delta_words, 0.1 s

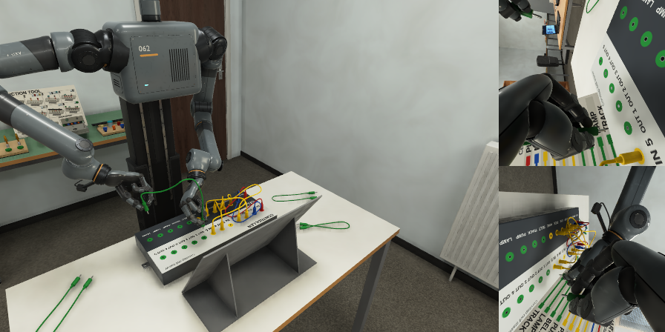R -322 548 775, 61 66 -44, 59 0 81, 5, tips 17 35 124, 24 56 125, 6 56 125, -13 42 57. L -150 634 809, 52 73 -44, 59 6 81, 5, tips 16 -35 124, 24 -56 125, 6 -56 125, -14 -42 57. Base. Camera 763, 1 46 89, 100 -2 0

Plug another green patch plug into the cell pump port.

R left 2 down 3 away 1 tipleft 1 close 5t500510497i500496499m500493497r500499501 L left 1 down 21 tipaway 0 close 5t501489497i499506498m500504498r500501501 B500500500
